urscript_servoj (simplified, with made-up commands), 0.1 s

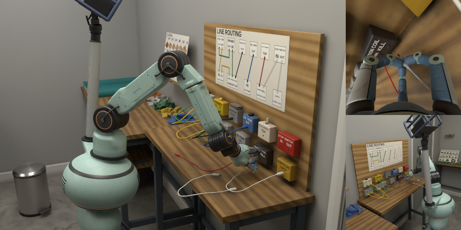R joints 44 39 107 -83 -46 -142, 515 -285 43, 75 20 -63, -61 -16 -78, 7, tips 0 -9 129, 12 4 132, -12 4 132. Torso joints 280. Base. Camera -290 -1508 714, 33 90 -29, 94 -35 -2
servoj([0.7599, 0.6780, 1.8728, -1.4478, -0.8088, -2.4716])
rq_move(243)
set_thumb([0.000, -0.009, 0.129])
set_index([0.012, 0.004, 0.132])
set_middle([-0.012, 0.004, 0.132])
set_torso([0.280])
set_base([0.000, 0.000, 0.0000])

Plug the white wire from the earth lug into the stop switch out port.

rq_move(255)
set_thumb([0.000, -0.009, 0.130])
set_index([-0.002, 0.002, 0.122])
set_middle([0.001, 0.001, 0.123])
set_base([0.000, 0.000, 0.0001])
